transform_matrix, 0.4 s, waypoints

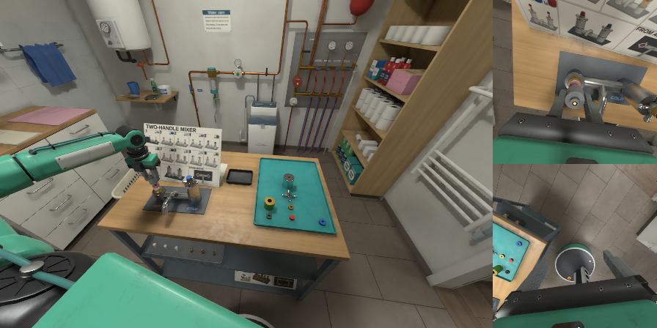R 420 -421 1142, 0 0 -100, -57 -82 0, 110. L 468 595 964, 0 0 -100, 27 -96 0, 35. Base. Camera 133 30 1478, 71 26 -65, 35 -94 0
right matrix: 0.822 -0.570 0.002 0.420 -0.570 -0.822 0.002 -0.421 0.001 -0.003 -1.000 1.142; gripper: 0.110
left matrix: 0.962 0.273 -0.001 0.468 0.273 -0.962 0.000 0.595 -0.001 0.000 -1.000 0.964; gripper: 0.035
base: 0.000 0.000 0.000

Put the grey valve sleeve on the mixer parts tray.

left matrix: 0.962 0.273 -0.002 0.469 0.273 -0.962 0.000 0.589 -0.002 0.000 -1.000 1.031; gripper: 0.029
